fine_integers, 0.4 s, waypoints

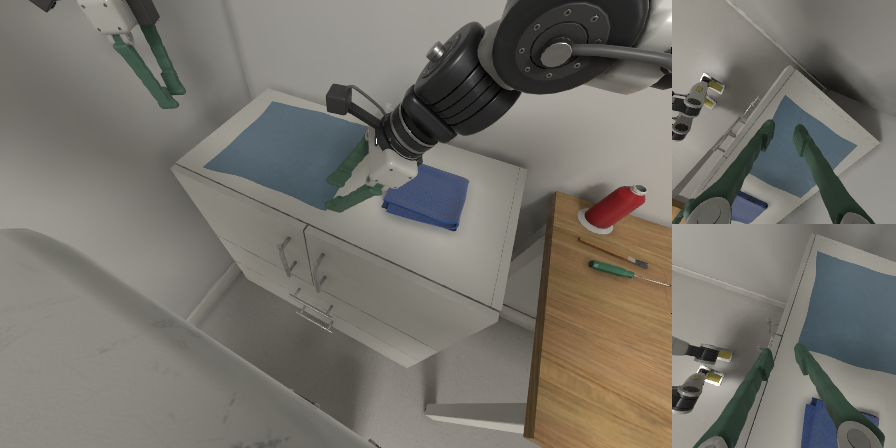R 491 174 928, -8 53 -85, 88 43 19, 34. L 507 545 994, 4 -3 -100, 88 48 2, 30. Camera 221 33 1277, 50 26 -83, 47 -88 0
49055,17431,92785,-13855,-23465,-6098,3368,50748,54537,99418,15766,26649,-56,2979

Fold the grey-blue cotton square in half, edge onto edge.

54167,22933,85843,-17076,-18571,-6544,2968,51606,54820,85464,21258,23092,-6,2479
